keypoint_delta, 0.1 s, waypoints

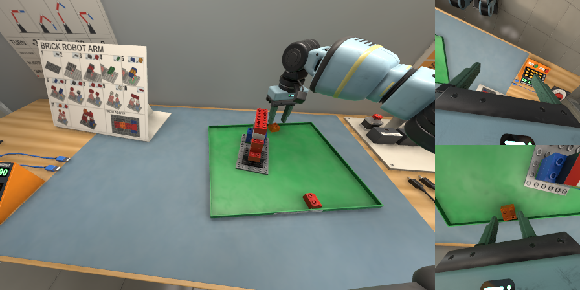R 222 316 446, 0 100 1, -98 0 -19, 41. L -364 47 58, 0 100 0, -100 0 -9, 110. Base. Head -5 45. Camera 366, 0 71 70, 100 0 0

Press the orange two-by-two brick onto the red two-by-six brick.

R497521500499500499499500499 L500500500 B500500500 E502499
